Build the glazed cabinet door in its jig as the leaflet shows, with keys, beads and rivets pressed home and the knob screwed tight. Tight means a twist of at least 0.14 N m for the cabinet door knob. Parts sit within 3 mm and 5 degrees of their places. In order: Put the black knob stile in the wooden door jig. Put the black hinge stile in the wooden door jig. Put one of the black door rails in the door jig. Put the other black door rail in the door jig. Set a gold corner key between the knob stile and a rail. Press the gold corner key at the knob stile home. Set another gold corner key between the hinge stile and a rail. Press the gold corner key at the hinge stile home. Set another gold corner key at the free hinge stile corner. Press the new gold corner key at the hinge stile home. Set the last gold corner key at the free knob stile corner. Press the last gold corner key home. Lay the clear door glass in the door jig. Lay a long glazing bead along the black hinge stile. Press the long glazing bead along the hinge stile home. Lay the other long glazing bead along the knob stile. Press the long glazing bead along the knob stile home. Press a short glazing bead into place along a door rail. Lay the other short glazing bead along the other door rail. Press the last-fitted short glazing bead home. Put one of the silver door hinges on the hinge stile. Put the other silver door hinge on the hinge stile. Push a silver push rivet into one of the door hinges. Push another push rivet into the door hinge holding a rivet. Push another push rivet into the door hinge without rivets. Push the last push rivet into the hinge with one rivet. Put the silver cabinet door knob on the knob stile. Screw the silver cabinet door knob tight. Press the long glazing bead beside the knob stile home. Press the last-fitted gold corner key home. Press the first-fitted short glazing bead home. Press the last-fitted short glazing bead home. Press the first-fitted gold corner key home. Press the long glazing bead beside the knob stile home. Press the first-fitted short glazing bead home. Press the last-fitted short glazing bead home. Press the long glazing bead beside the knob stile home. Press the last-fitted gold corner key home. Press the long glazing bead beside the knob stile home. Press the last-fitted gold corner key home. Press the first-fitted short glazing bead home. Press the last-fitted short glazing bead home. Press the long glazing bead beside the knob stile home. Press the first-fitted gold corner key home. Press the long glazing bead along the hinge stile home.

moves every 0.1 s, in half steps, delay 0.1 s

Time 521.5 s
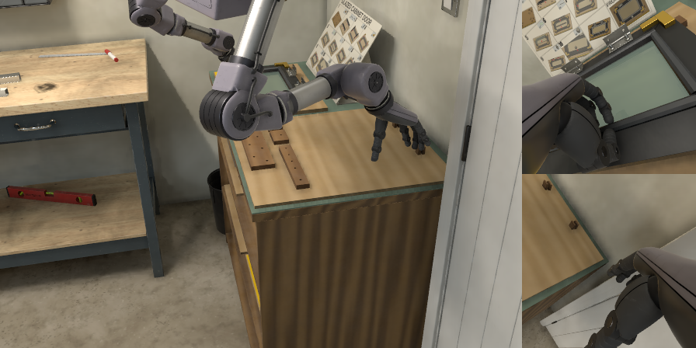C530 R571666563504600491584502554096t515488623i526605624m505606625r484606622l460602603e479616513 L479701753500600500410500457000t516465608i522443610m505456575r489460566l473463559e410610693

Lt500500499i500503499m500500499
Lt500499499i500505498m500500497r500500497l500499498
Ll500500497
Lt501497499m500500497r500500497
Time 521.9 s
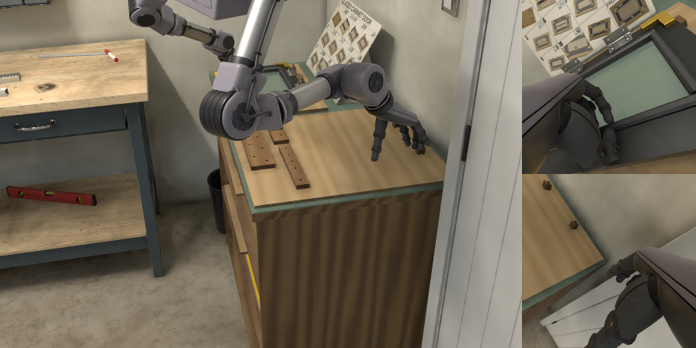C530 R571666563504600491584502554096t515488623i526605624m505606625r484606622l460602603e479616513 L479701753500600500410500457000t516465608i522443610m505456573r489460564l473462558e410610693

Lm500500497r500500497l500500498
Lm500500497l500499498
Lt500497499m500500497r500499498
hold
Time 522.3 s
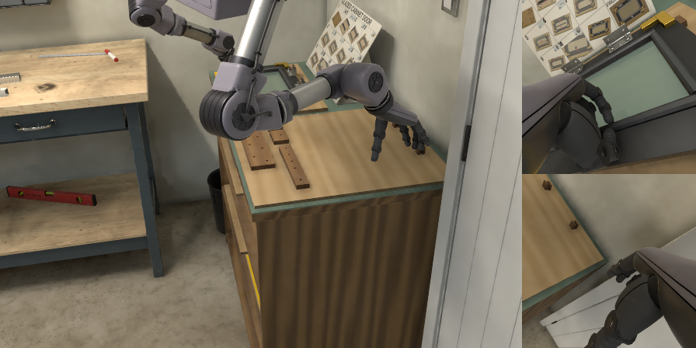C530 R571666563504600491584502554096t515488623i526605624m505606625r484606622l460602603e479616513 L479701753500600500410500457000t516465608i522443610m505456568r489460560l473462555e410610693

hold
L500500500
L500498500m500500499r500499499l500499499
L500496500
L500494500
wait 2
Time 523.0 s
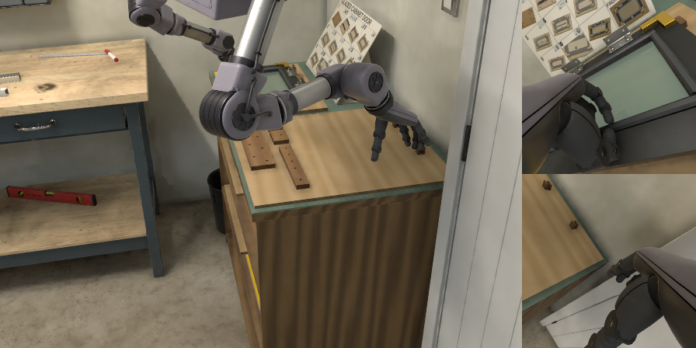C530 R571666563504600491584502554096t515488623i526605624m505606625r484606622l460602603e479616513 L479701753500600500410500457000t515464608i522443610m505456567r488458559l472461554e409610693

hold
Lt501499499i500502499
Lt500499500i500499500
Lt500501500
hold
Lt500504500i500496500m500500503r500501503l500501502
Lt500507500i500493500m500500505r500501504l500501504
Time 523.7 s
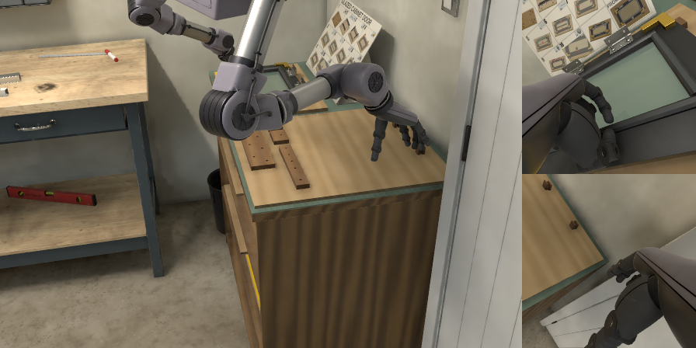C530 R571666563504600491584502554096t515488623i526605624m505606625r484606622l460602603e479616513 L479700753500600500410500457000t515465608i522442610m505456567r488458559l472461554e409609693

Lt500507500i500493500m500500506r500501505l500501504
Lr500501504l500501503
Lm500500502l500501502
Lm500500501
